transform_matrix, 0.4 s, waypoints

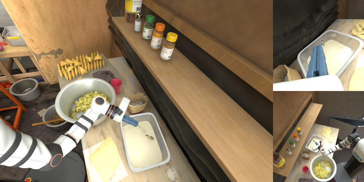R 377 -482 193, 6 -95 -31, -100 -5 -2, 0. Camera 91 -519 775, 64 14 -76, 35 -93 12
matrix: -0.008 -0.998 0.055 0.377 -0.311 -0.050 -0.949 -0.482 0.950 -0.025 -0.310 0.193; gripper: 0.000

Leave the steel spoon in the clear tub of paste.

matrix: 0.281 -0.959 -0.030 0.382 -0.352 -0.074 -0.933 -0.494 0.893 0.273 -0.358 0.183
